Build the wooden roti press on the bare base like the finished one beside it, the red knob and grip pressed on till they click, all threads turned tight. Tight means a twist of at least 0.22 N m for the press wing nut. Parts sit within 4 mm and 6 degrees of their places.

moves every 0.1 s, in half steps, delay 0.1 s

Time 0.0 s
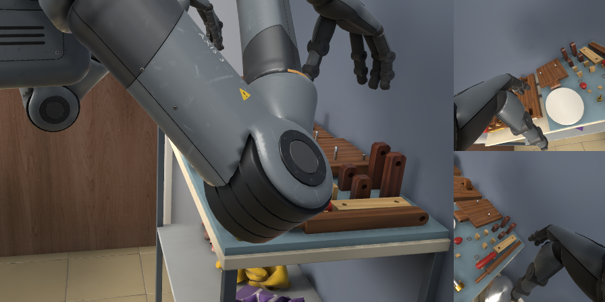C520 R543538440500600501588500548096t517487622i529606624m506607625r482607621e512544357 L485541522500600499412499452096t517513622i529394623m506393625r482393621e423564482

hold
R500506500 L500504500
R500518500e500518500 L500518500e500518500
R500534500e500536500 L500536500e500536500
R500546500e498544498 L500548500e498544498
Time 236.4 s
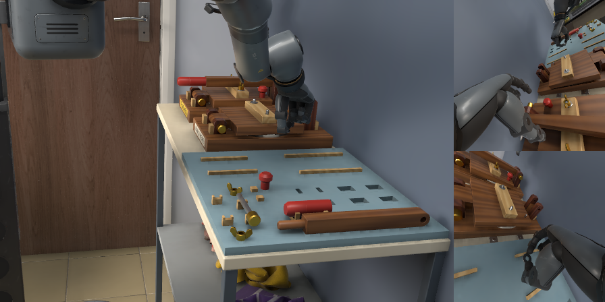C520 R537588536497600500554501584006t517529608i525559609m506544565r487541558e499499437 L524566646515598486428520566056t517503624i528405625m506456575r487459566e415514654

R474470618
R473476612
R476482603
R481498580e527518567
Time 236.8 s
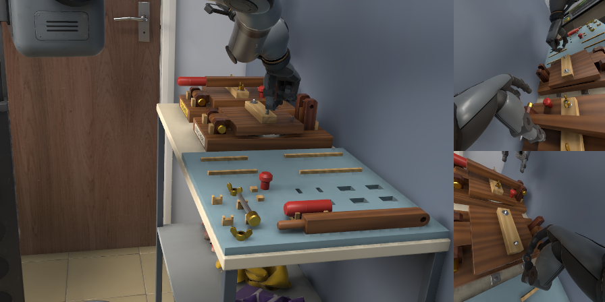C520 R532583561497600500554501584006t517529608i525559609m506544565r487541558e509504453 L524567646515598486428520566056t517503624i528405625m506456575r487459566e415513654

R488520540498500500500
R495532507
R499522496
hold
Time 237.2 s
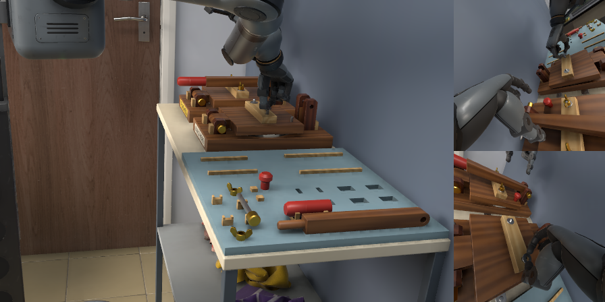C520 R530587569497600499554503584006t517529608i525559609m506544565r487541558e512508463 L524567646515598486428520566056t517503624i528405625m506456575r487459566e415513654

hold
hold
hold
hold
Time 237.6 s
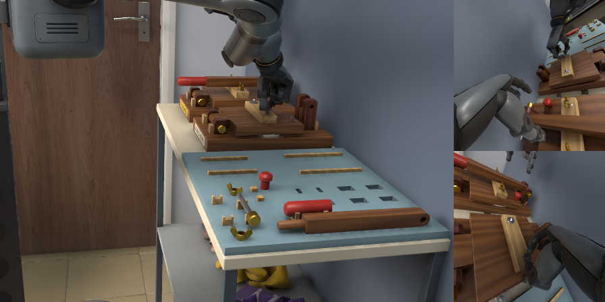C520 R530587568497600499554502584006t517529608i525559609m506544565r487541558e512508462 L524567646515598486428520566056t517503624i528405625m506456575r487459566e415513654

hold
R500498500
R501498504502500498500
R501498508
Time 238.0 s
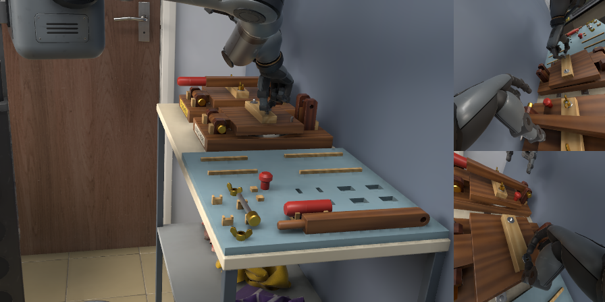C520 R530587569497600499554502584006t517529608i525559609m506544565r487541558e512508462 L524567646515598486428520566056t517503624i528405625m506456575r487459566e415513654

R501504504t501505498r500501499
R500508502
R500512500
R500512500
